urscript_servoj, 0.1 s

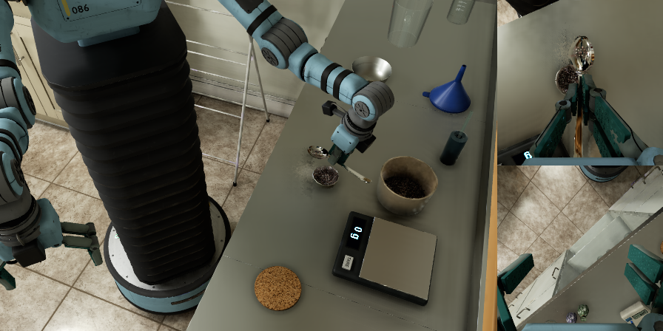R joints 70 0 45 0 -115 0, 553 -212 258, 0 0 -100, 0 100 0, 120. L joints 47 25 45 16 -110 4, 420 405 97, -26 -6 -96, -38 93 5, 5. Torso joints 500. Camera 982 -52 915, -59 24 -77, 40 92 -1
servoj([1.2166, 0.0005, 0.7914, 0.0009, -2.0091, 0.0000]) # right
rq_move(0) # right
servoj([0.8164, 0.4415, 0.7876, 0.2708, -1.9158, 0.0781]) # left
rq_move(244) # left
set_torso([0.500])

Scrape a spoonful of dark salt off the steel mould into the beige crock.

servoj([1.2159, 0.0004, 0.7930, 0.0001, -2.0097, -0.0003]) # right
servoj([0.7786, 0.4873, 0.8503, 0.3632, -1.9157, 0.2976]) # left
rq_move(255) # left
